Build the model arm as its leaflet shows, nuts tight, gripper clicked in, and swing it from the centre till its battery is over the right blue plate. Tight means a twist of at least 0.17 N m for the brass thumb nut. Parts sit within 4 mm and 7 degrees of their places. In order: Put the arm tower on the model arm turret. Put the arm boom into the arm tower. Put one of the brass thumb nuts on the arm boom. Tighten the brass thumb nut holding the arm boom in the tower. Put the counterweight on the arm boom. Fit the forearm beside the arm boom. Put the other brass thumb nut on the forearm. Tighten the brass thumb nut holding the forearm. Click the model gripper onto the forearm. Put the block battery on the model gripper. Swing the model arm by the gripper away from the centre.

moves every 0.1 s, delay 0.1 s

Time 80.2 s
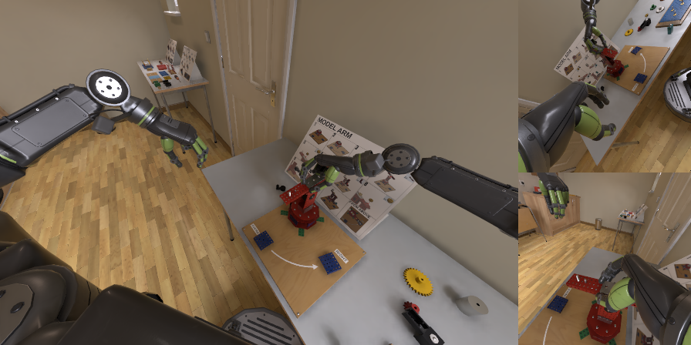C544 R535593336447583484446482582022t514526624i522558622m505569625r490543556l478542551e617558263 L449576343501600501401501488040t515481625i523426625m506425626r490460566l479461560e378549289 E518544

R501498500494496508500
R501498499498499503500
hold
R501499498
hold
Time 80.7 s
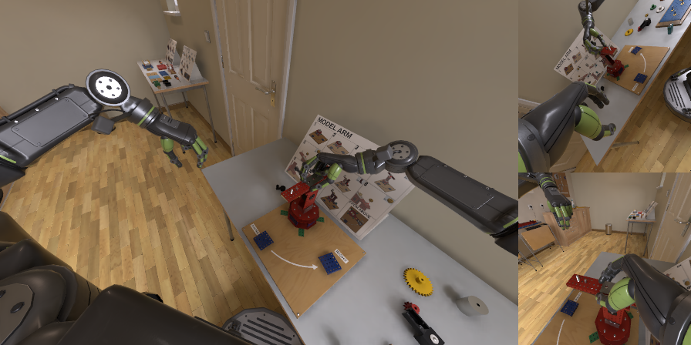C545 R535592337438574473443482580022t514526624i522558622m505569625r490543556l478542551e614564265 L449576342501600501401501488040t515481625i523426625m506425626r490460566l479461560e378549288 E518544

R501499498499502500500
R501498498497504500500
hold
hold
R500499498
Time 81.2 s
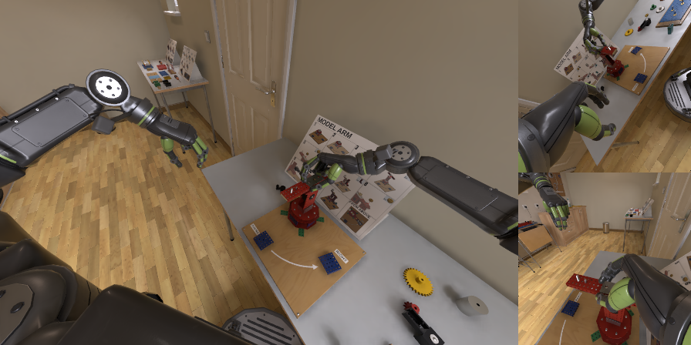C545 R535591336438573473446484583022t514526624i522558622m505569625r490543556l478542551e615563264 L449576343500600501401501488040t515481625i523426625m506425626r490460566l479461560e378549288 E518544

hold
hold
R501502499
R500504499t500517496i500500501
R500506499
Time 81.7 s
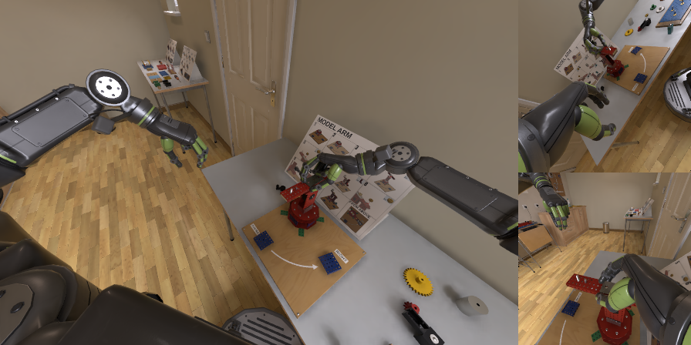C544 R535592336438573473446484583022t514526624i522558622m505569625r490543556l478542551e615563264 L449576343501600501401501488040t515481625i523426625m506425626r490460566l479461560e378549288 E518544

R500506499
R501504499
hold
hold
hold
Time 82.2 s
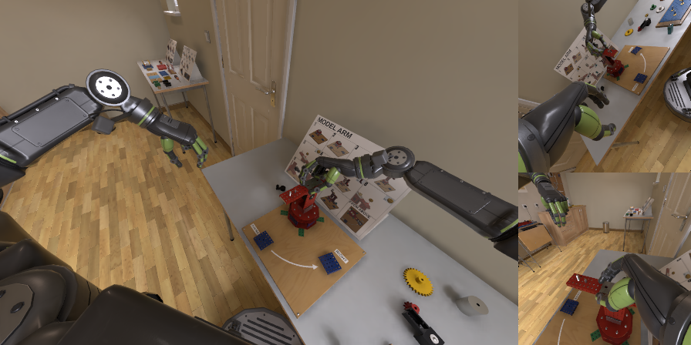C545 R535595337438573473446484583022t514526624i522558623m505569625r490543556l478542551e615565264 L449576343500600501401501488040t515481625i523426625m506425626r490460566l479461560e378549288 E518544

R500502498
R500506498e500498501
R501507499e499499502
R501506499e498503502
R501503499500500500500e498503502
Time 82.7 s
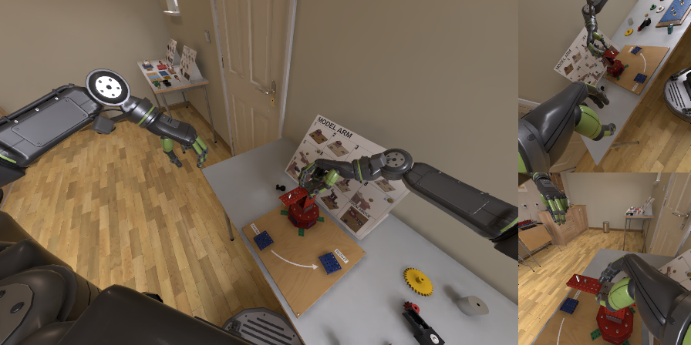C545 R535597336438573473446484583022t514526624i522558623m505569625r490543556l478542551e615564264 L449576343500600501401501488040t515481625i523426625m506425626r490460566l479461560e378549288 E518544

Re499502501
hold
R500500498
Rt499513497m500489496
Rt500504499m500496499
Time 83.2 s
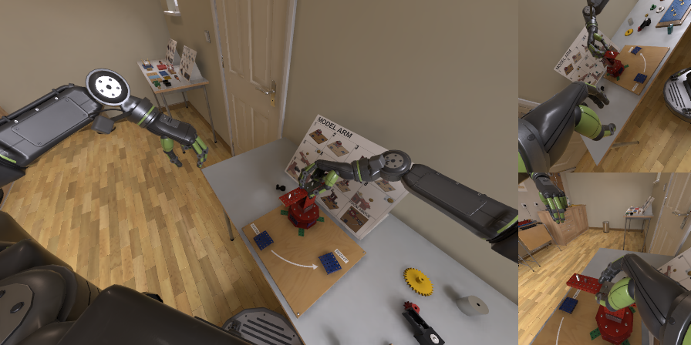C544 R535598337438573473446485583022t515526624i522558623m505569625r490543556l478542551e614565264 L449575343500600501401501488040t515481625i523426625m506425626r490460566l479461560e378549289 E518544

Rt500499500i500501500m500501500
Rt500497500i500504500m500503500
Rt499495500i500506501m500505500
Rt500488500i501516502m500511500r500498503l500499501
Rt500491500i501517502m501508500r500499503l501498505
Rt500495500i501514501m501502500r500498506l500499504
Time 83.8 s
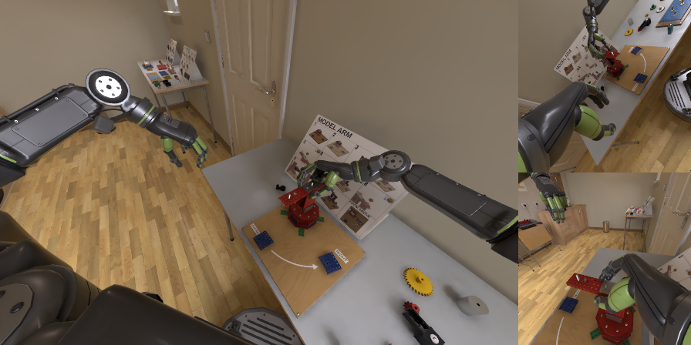C544 R535598336438573473446485583041t515517624i523569625m505579625r490542557l478541552e614565264 L449575343500600501401501488040t515481625i523426625m506425626r490460566l479461560e378549289 E518544

Ri501506500r500499504l500499503
Rl500500502
Rr500500502
Rr500500502l501500502
Rr500500502
Rr500500502l500500502
Rr500500502l500500501
Rr500500502l500500501 E497500
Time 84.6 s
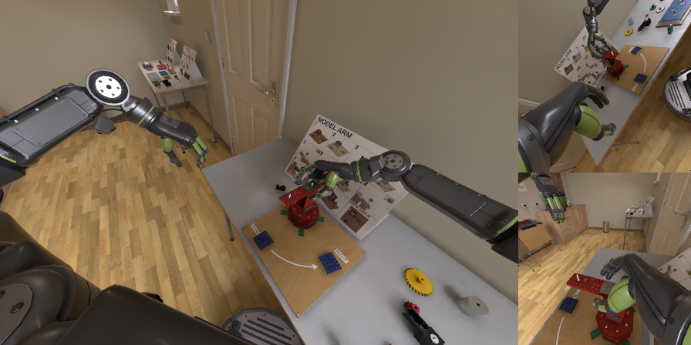C544 R535598336438573473446485583048t514515624i524579625m506578625r490541565l478540559e614565264 L449575343500600501401501488040t515481625i523426625m506425626r490460566l479461560e378549289 E518544

Rr500499502 E482504
E453510
E420518
Rr500500501 E391524
E375528
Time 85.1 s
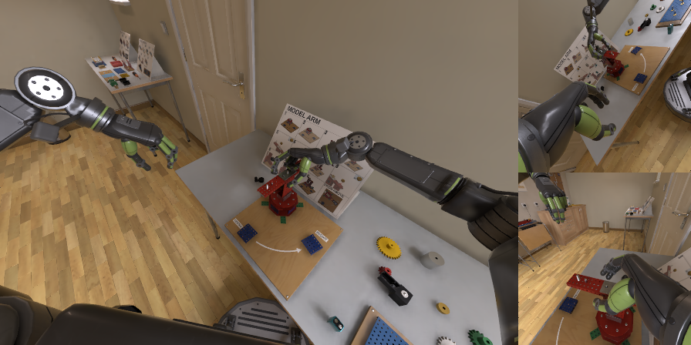C547 R511597343445574460429485569048t514515624i524579625m506578625r490540566l478540559e604564289 L426575330500600501406501467040t515481625i523426625m506425626r490460566l479461560e368548261 E505547

E375528
E392525
E423518
hold
hold
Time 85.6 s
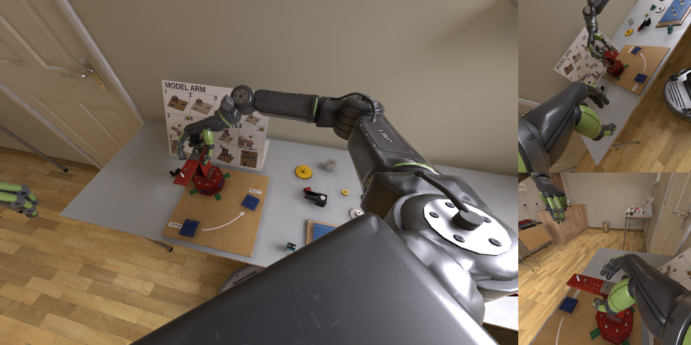C555 R448595334476574437403485519048t514515624i524579625m506578625r490540567l478540559e555562340 L384572276500600501439501421040t515481625i523426625m506425626r490460566l479461560e372546188 E472555

hold
Rr500501500
hold
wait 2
R501485499
R504470500500500500500
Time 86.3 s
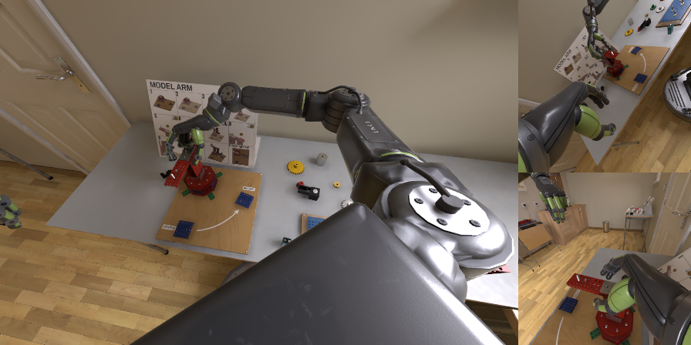C555 R444595332478574436402485515048t514515624i524579625m506578625r490541566l478540559e551562342 L382572272500600501442501418040t515481625i523426625m506425626r490460566l479461560e374546183 E470555

R516461500502500499500r500499500
R530463500504500498500
R546483500507500498500e540484494
R557507501509500497500e550492488
R561518502509499497500e551498483
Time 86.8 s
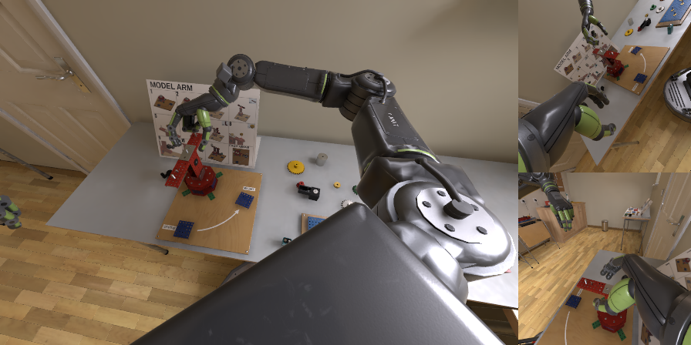C555 R456580332480578441402486515048t514515624i524579625m506578625r490540566l478540559e563553342 L382572272500600501442501418040t515481625i523426625m506425626r490460566l479461560e375546183 E470555

R562520501509499497500e552498478
R561520501509499497500
R561520501509499496500
R561520501509499496500
R560520501509500497500
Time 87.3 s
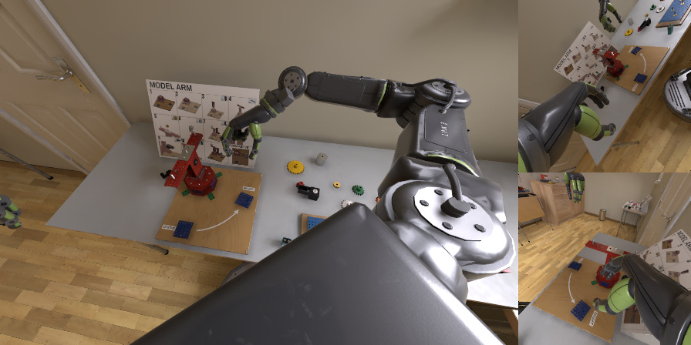C555 R489591334485588455401489512048t514515624i524579625m506578625r490540566l478540559e590551329 L382572272500600501442501418040t515481625i523426625m506425626r490460566l479461560e374546183 E470555

R560520501509500497500
R560519501509499496500
R560520500509499496500
R560520500509499497500
R560520501509499497500
